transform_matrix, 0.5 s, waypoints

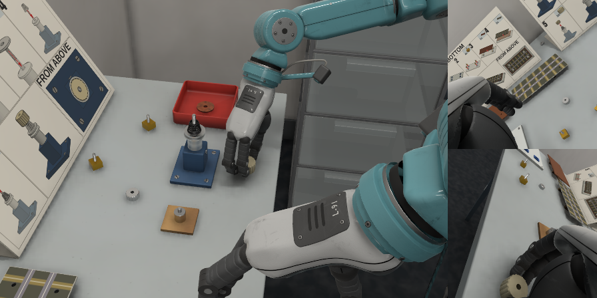R 424 -262 17, 0 0 -100, 49 87 0, 24, tips 15 26 124, 24 65 125, 6 65 125. L 387 135 228, 0 0 -100, -100 0 0, 96, tips 15 12 123, 21 -106 124, 4 -106 125. Base. Camera 427 378 614, 4 -75 -66, -100 -7 1
right matrix: -0.872 0.490 0.003 0.424 0.490 0.872 0.003 -0.262 -0.001 0.003 -1.000 0.017; gripper: 0.024; thumb: 0.015 0.026 0.124; index: 0.024 0.065 0.125; middle: 0.006 0.065 0.125
left matrix: 0.000 -1.000 0.000 0.387 -1.000 0.000 0.000 0.135 0.000 0.000 -1.000 0.228; gripper: 0.096; thumb: 0.015 0.012 0.123; index: 0.021 -0.106 0.124; middle: 0.004 -0.106 0.125
base: 0.000 0.000 0.000

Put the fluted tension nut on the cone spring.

right matrix: -0.935 0.355 0.003 0.424 0.355 0.935 0.002 -0.262 -0.002 0.003 -1.000 0.052; gripper: 0.009; thumb: 0.016 0.034 0.122; index: 0.023 0.061 0.124; middle: 0.006 0.062 0.124
base: 0.000 0.000 0.001
